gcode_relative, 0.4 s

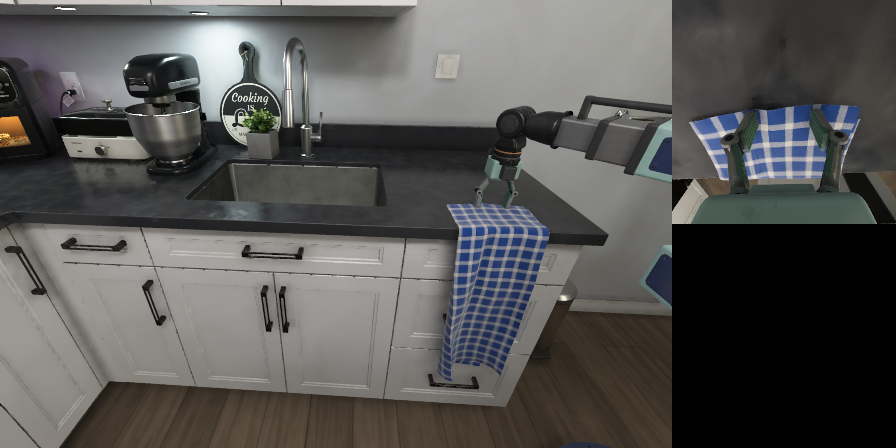R 485 364 926, 4 0 -100, -2 -100 0, 68. Base. Camera -342 764 1314, 87 5 -50, 6 -100 1

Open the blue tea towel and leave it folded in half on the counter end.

G91 G1 X61.1 Y0.3 Z-0.2 A0.0 B0.2 C0.1 S67.5
